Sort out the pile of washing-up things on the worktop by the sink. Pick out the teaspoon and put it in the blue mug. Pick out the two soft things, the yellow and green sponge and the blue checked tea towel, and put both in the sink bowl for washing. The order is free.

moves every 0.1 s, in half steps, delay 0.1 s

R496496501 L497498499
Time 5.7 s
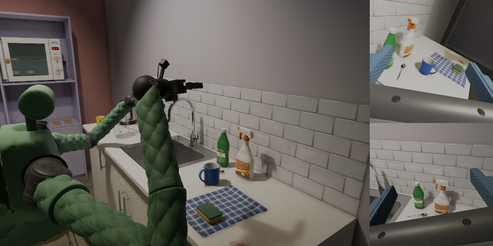C515 R504528493563507577576480439110e488614365 L461569610583507444445487417110e326645677

R496494501 L497494499
R496484501e504492507 L496484501e506492498
R497470499e503476505 L496470501e505478497
R496456501e502464503 L496458501e503464498
R494448499e507460510 L496450501e509458499
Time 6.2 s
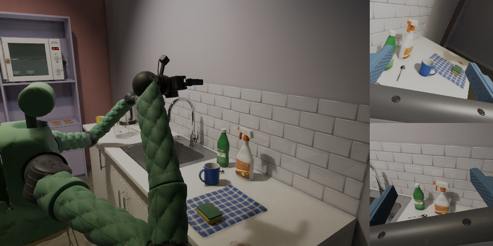C515 R504523493563507577576480439110e488608365 L461564610583507444445487417110e326639677

R496444501e512460518 L496444501e512458499
R497448502e511462517 L498448501e511460498
R498450501e507460510 L498450501e509458499
R497456499e503464505 L497458499e506464498
R494456499e504464507 L496458501e506466498
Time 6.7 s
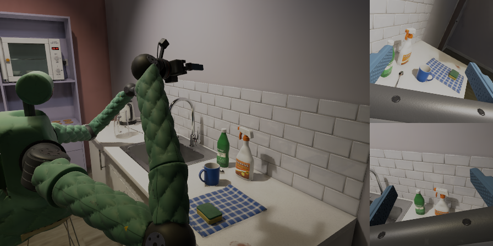C515 R504511493563507577576480439110e489598367 L461552610583507444445487417110e326629678

R496460501e504466507 L496460501e506468498
R496462501e506470508 L496460501e508470497
R497460502e506468508 L497460499e508468497
R496460501e503466505 L497460499e505466497
R497452499e504462507 L496454501e506462498
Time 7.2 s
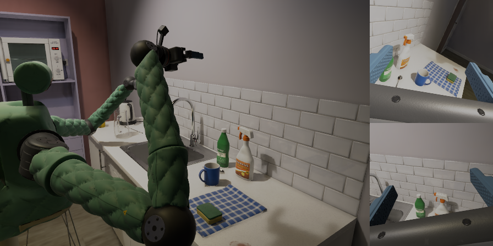C515 R504500493563507577576480439110e489586367 L461541610583507444445487417110e326617678

R496456501e504464507 L496458501e506466498
R496460501e504468507 L496462501e506468498
R496466501e502472503 L497466499e505472497
R496476501e498476497 L497476499e502478496
hold
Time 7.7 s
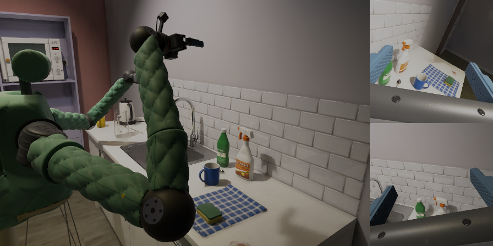C515 R504491493563507577576480439110e489576365 L461532610583507444445487417110e326608677

L496496501
hold
hold
hold
L504512478503502501482
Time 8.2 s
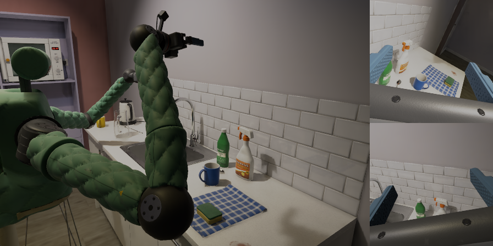C515 R504491493563507577576480439110e488576365 L461532610583507444445487417110e326607677

L517528453505502504500
L529546428509504506500
R499496498 L537556412512504507500
L542564404513506508500
L541566400514506510500
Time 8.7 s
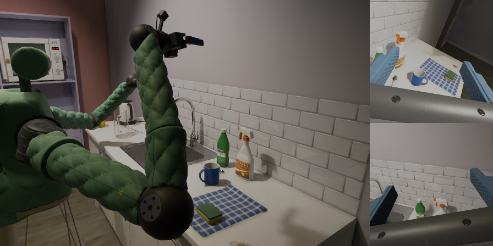C515 R504491493563507577576480439110e488576365 L469543594581515443444491418092e334608676

L540570398515506512500
R494496502 L538566402517506510500
L538566402518508512500
L540568398518508512500
L541566403518508512500
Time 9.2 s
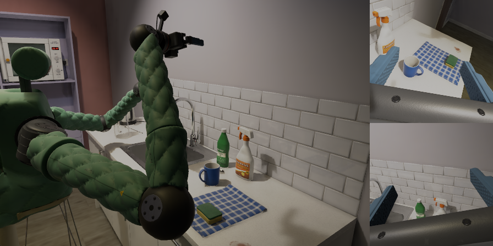C515 R504491493564507577576480439110e488576365 L482563565574533441439497421092e361611668

L540570398519508514500
L540568401519508514500e594494454
L539566404518506512500e591494449
L537566405518506512500e590494444
L536566403518508512500
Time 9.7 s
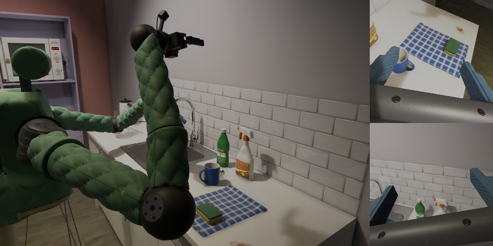C515 R504491493564507577576480439110e488576365 L493581540566549443434501425092e381610658

L538568402519508514500
L539566404519508511500
L541566403519508511500
R494496502 L541568403518508512500
L537564405518506512500
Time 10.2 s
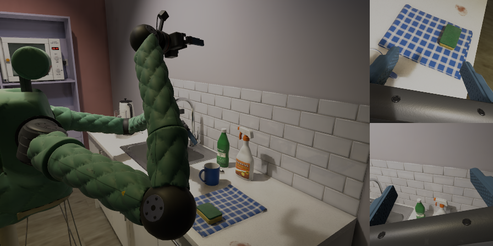C515 R504491492564507577576480439110e489576366 L506602512553567449427506432092e409608637

L537564405518506512500
L539564404517506510500
L539566404514506510500
L539568404514506510500
L539570407513506508500
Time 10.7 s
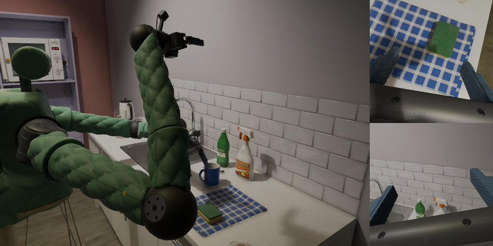C515 R504491492564507577576480439110e489575366 L517620486542579457422507437092e427606613

L535568416513506508500
L530564429512504507500
L520550448511502505500
L512532468507502503500
L504514485
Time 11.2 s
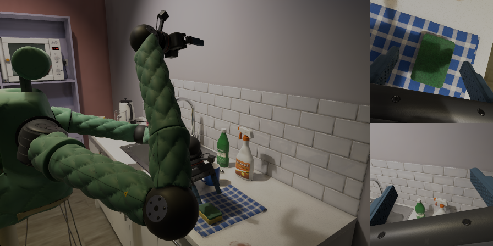C515 R504491492564507577576480439110e490575367 L525635470536586463420508441092e435606595

hold
hold
hold
hold
hold
